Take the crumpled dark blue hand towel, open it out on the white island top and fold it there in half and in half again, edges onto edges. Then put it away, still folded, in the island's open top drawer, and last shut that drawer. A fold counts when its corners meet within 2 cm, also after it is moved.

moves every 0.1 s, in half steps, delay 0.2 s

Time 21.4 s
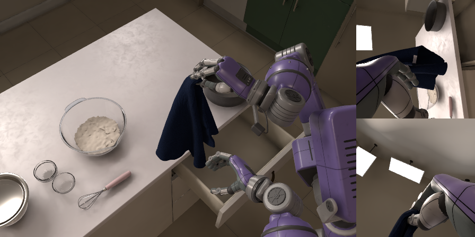C555 R515654390422550539460414531001t515537625i520553626m504552626r490543555e590680428 L528708347426567508494505400051t515486624i521421625m504420625r488420622e562673245

L507502513508510509500t500499500i500501500m500501500r500501500e485518493
L514502523515520517500t500497500i500502500r500503500e476532488
L518504531520526523500t500489499i500506499m500503499
R500500500 L516502530520526523500t500497500i500501500m500501500
L518504531520526523500t500490499i500506500m500504500
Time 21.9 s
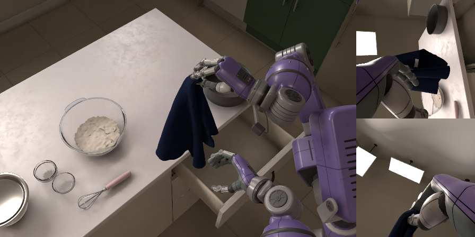C555 R515654390422550539460414531001t515537625i520553626m504552626r490543555e590680428 L530708349423562516487510401049t515485624i521421625m504421625r488421622e559676244

L516504530520526523500t500504500i500499500m500501500
L514504530520526523500i500499500
L514504530520526523500
L512506529520526523500
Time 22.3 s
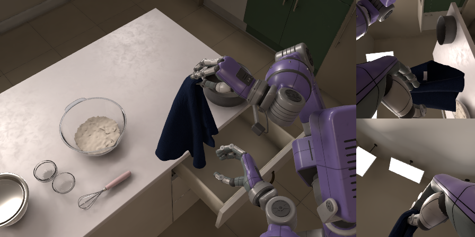C555 R515654390422550539460414531001t515537625i520553626m504552626r490543555e590680428 L533708357419544538467520408037t515477624i521426625m504424625r488422622e553686242

L509506530519524521500
L501506532515520517500
L492506533512516514500
L478508535508510509500
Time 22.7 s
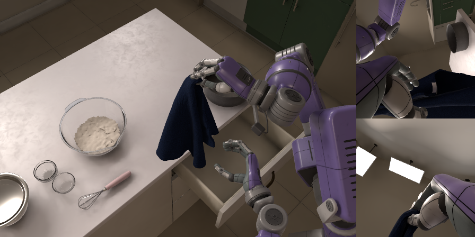C555 R515654390422550539460414531001t515537625i520553626m504552626r490543555e590680428 L536708364422525558448525419044t515483624i521423625m504423625r488422622e545700243

L466508535
L459510537
L461510536
L476506522
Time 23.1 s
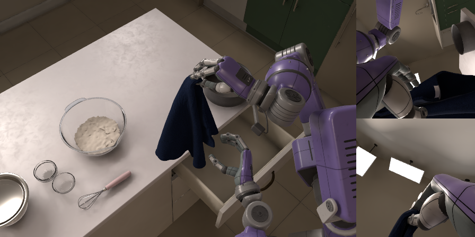C555 R515654390422550539460414531001t515537625i520553626m504552626r490543555e590680428 L532709371426517565440526424044t515483624i521423625m504423625r488422622e541709248

L491502508
hold
hold
hold
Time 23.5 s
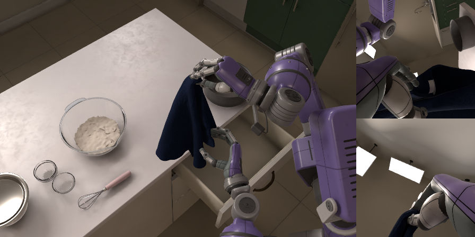C555 R515654390423550539460414531001t515537625i520553626m504552626r490543555e590680428 L527711376426517565440526424044t515483624i521423625m504423625r488422622e539710252

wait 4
Lt500496500i500505500m500504500r500505500
hold
Lt500496500i500505500m500504500r500505500
Lt500497500i500505500m500504500r500505500
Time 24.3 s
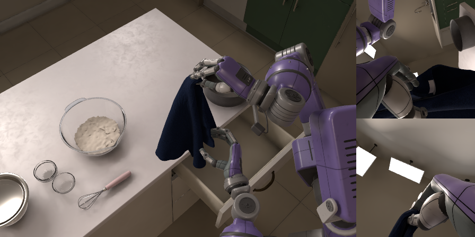C555 R515654390422550539460414531001t515537625i520553626m504552626r490543555e590680428 L527711376426517565440526424043t515482624i521424625m504424625r488423622e539710252

Lt500497500i500505500m500504500r500505500
Lt500497500i500505500m500504500r500505500
Lt500497500i500505500m500504500r500505500
Lt499497500i500505500m500504500r500505500
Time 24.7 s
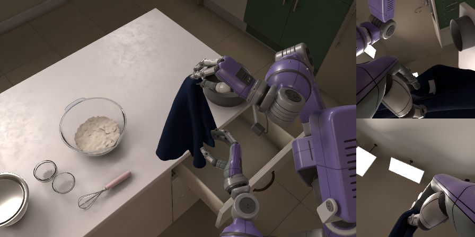C555 R515654390422550539460414531001t515537625i520553626m504552626r490543555e590680428 L527711376426517565440526424033t515478624i521431625m504430625r488430622e539710252

Lt499497500i500505500m500504500r500505500
Lt500497500i500505500m500504500r500505500
Lt500496500i500505500m500504500r500505500
Lt500496500i500505500m500504500r500505500
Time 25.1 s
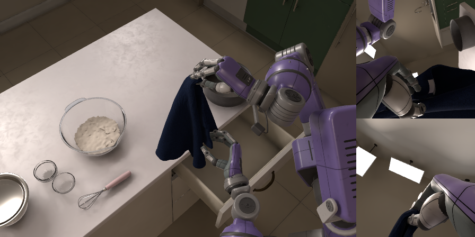C555 R515654390422550539460414531001t515537625i520553626m504552626r490543555e590680428 L527711376426517565440526424024t515475624i521437625m504434625r488436622e539710252

Lt500496500i500505500m500504500r500505500
Lt500496500i500505500m500504500r500505500
Lt500496500i500505500m500504500r500505500
Lt500496500i500506500m500504500r500505500
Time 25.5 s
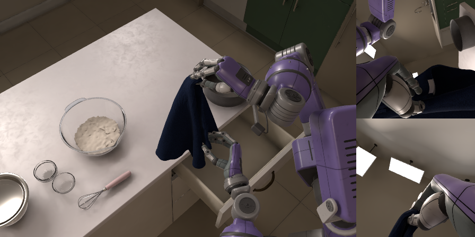C555 R515654390422550539460414531001t515537625i520553626m504552626r490543555e590680428 L527711376426517565440526424014t515470624i521443626m504439625r488442622e539710252

Lt500496500i500506499m500504500r500506500
Lt500496500i500506498m500504500r500506500
Lt500496500m500505500
Lt500495500i500503499m500505500
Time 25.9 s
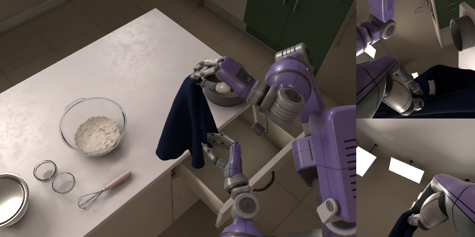C555 R515654390422550539460414531001t515537625i520553626m504552626r490543555e590680428 L527711376426517565440526424004t515466624i521449626m504444625r488448622e539710252

Lt500494500m500505500
Lt500493500m500505500
Lt500492499
Lt501490497i499505498m500503499
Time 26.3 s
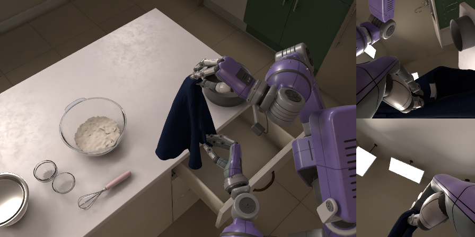C555 R515654390422550539460414531001t515537625i520553626m504552626r490543555e590680428 L527711376426517565440526424000t515464625i522450626m504449625r488452622e539710252

Lt502479493i498512496m500506497
Lt503471487i498517493m501509495
Lt503470487
Li499518492
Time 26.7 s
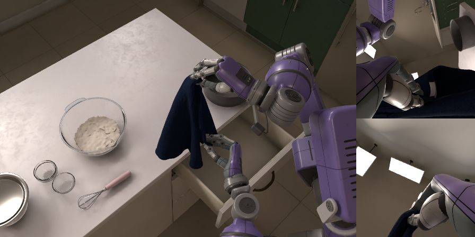C555 R515654390422550539460414531001t515537625i520553626m504552626r490543555e590680428 L527711376426517565440526424000t515463626i521449626m504451626r488453622e539710252

hold
hold
Lt504470487
Lm500509495
hold
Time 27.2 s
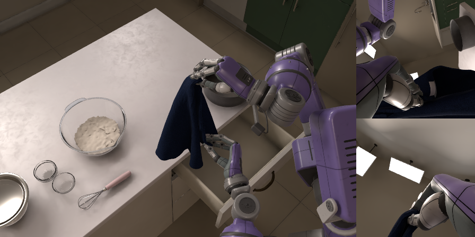C555 R515654390422550539460414531001t515537625i520553626m504552626r490543555e590680428 L527711376426517565440526424000t514462625i520450625m505451626r488453622e539710252

R499500502500498500500 L497496495499498497500
R496504505497492497500 L488480484500492485500
R494510511494484492500 L482466471500486473500
R491512514493480489500 L477458466500482466500
R491512514493478487500 L476458463501482465500
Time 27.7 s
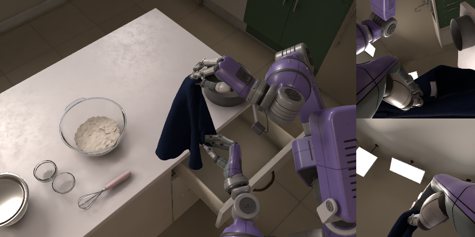C555 R515655390422551537459414531001t515537625i520553626m504552626r490543555e591681429 L526709374425520563443528423000t514462625i520450626m503451626r488453622e540708251

R492512512493478487500 L476458463503482465500
R491514510493480487500 L474456462501482465500
R491516508493482489500 L475458465500482466500
R492518506493482489500 L475458465500482466500
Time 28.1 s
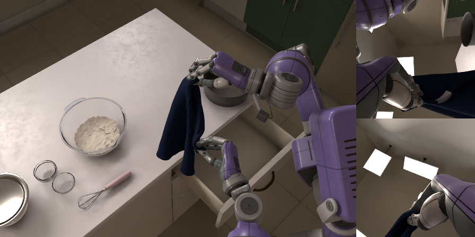C555 R513658392422559523447420528001t515537625i520553626m504552626r490543555e594686434 L521701367425538554462541417000t514462625i520450625m503451626r488453622e545697246

R491520501495484488500e500522513 L475458465501482465500
R490522499497484489500 L476452469503484465500e534456492
R490526497497486491500 L477444472510488468500e511490493
R492526493495486490500 L475438473516490469500e490520491
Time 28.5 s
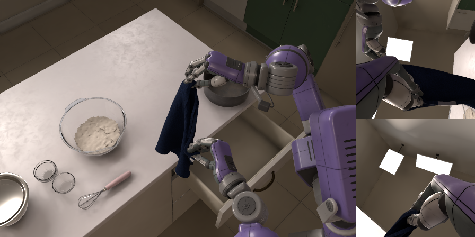C555 R511662393426566510437426524001t516536625i520553626m504551626r490543555e595690436 L516693359430556544484548414000t514462625i520450625m503451626r488453622e554684243

R491528489495486488500 L474434475522494471500e483528495
R489526488497486489500 L476428478527496473500
R491524489499488491500 L476422482529496474500
R493520487498490493500 L477424486529496476500e486514512
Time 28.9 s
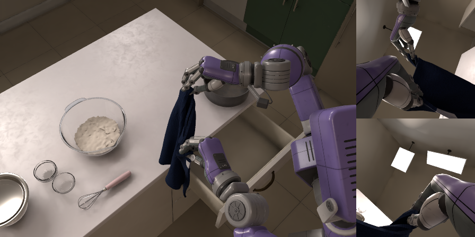C555 R510667391430572501430431519001t516536625i520553626m504551626r490543555e595693438 L511681353441566546501558418000t514462625i520450625m503451626r488453622e554685242

R492520485498490493500 L478424491526496477500
R490520484498490493500 L477424493526496479500
R491520482500490494500 L482418498521496486500
R493520483500490494500 L484418503517496493500e492484537
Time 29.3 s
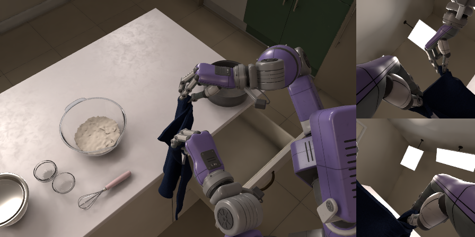C555 R508672388435575495425436514001t516536625i520553626m504551626r490543555e595695438 L507665351452566558515571432000t514462625i520450625m503451626r488453622e551687244

R493522481498490493500 L485416508514496496500e491484548
R491520482498490493500 L484422510514496496500
R491520482500492494500 L486428510511496497500
R494516486499492496500 L491428510511496499500e490492558
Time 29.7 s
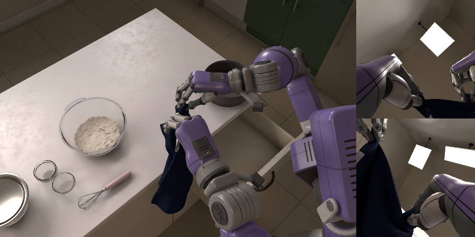C555 R506676385439578490421439509001t516536625i520553626m504551626r490543555e594695438 L503648351455561565523578442000t514462625i520450625m503451626r488453622e550684251

R497514489499494496500 L492448504509498499500e478510558
L492476499
L495494496502498501500
hold
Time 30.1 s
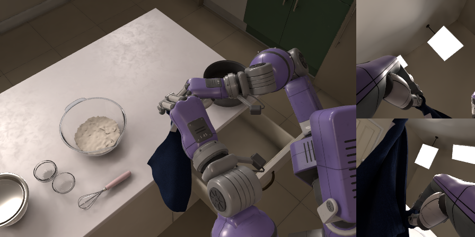C555 R505679381442580486419442505000t516537625i520553626m504551626r490543555e592695438 L501635354456558569526581448000t514462625i520450625m503451626r488453622e548682263

hold
R499504504
hold
hold
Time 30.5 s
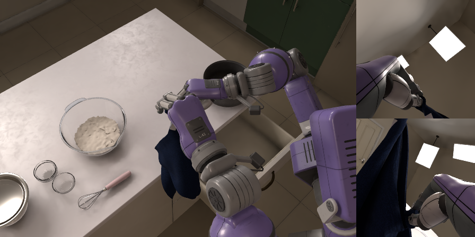C555 R505680381443581486418443505000t516537625i520553626m504551626r490543555e592695438 L501634353455557569526582449000t514462625i520450625m503451626r488453622e547683263

hold
hold
hold
hold
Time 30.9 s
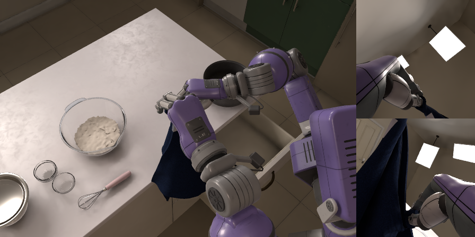C555 R505680381443581486418443505000t516537625i520553626m504551626r490543555e592695438 L501634353455557569526582449000t514462625i520450625m503451626r488453622e547683263

hold
hold
hold
hold
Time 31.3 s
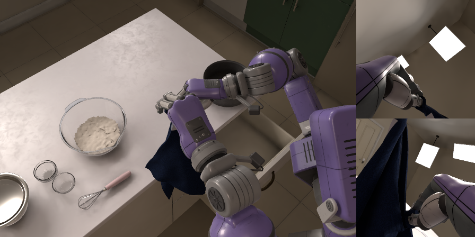C555 R505680381443581486418443505000t516537625i520553626m504551626r490543555e592695438 L501634353455557569526582449000t514462625i520450625m503451626r488453622e547683263

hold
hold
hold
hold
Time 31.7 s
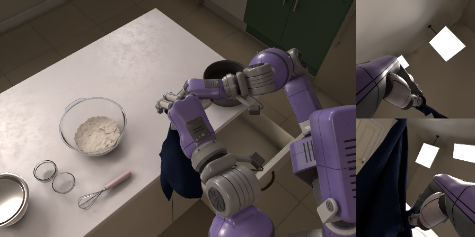C555 R505680381443581486418443505000t516537625i520553626m504551626r490543555e592695438 L501634353455557569526582449000t514462625i520450625m503451626r488453622e547683263

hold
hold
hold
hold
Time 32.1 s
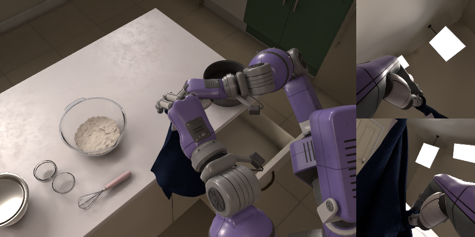C555 R505680381443581486418443505000t516537625i520553626m504551626r490543555e592695438 L501634353455557569526582449000t514462625i520450625m503451626r488453622e547683263

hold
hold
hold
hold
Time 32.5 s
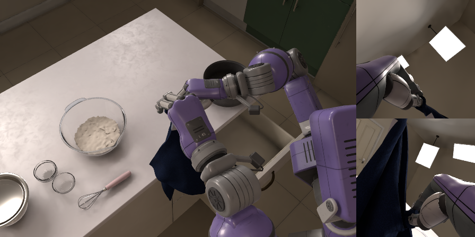C555 R505680381443581486418443505000t516537625i520553626m504551626r490543555e592695438 L501634353455557569526582449000t514462625i520450625m503451626r488453622e547683263

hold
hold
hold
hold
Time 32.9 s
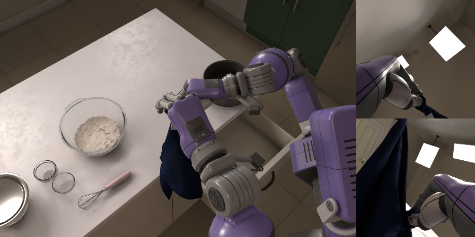C555 R505680381443581486418443505000t516537625i520553626m504551626r490543555e592695438 L501634353455557569526582449000t514462625i520450625m503451626r488453622e547683263

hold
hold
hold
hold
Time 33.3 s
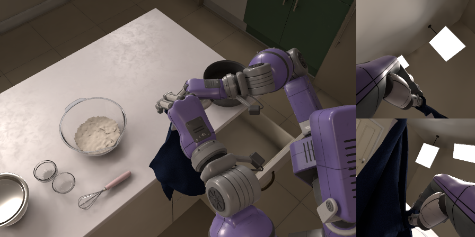C555 R505680381443581486418443505000t516537625i520553626m504551626r490543555e592695438 L501634353455557569526582449000t514462625i520450625m503451626r488453622e547683263

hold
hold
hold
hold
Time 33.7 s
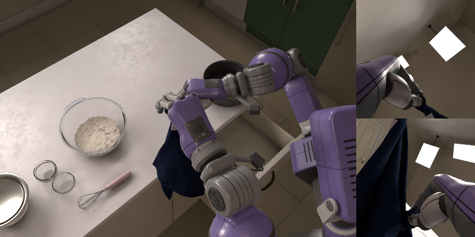C555 R505680381443581486418443505000t516537625i520553626m504551626r490543555e592695438 L501634353455557569526582449000t514462625i520450625m503451626r488453622e547683263

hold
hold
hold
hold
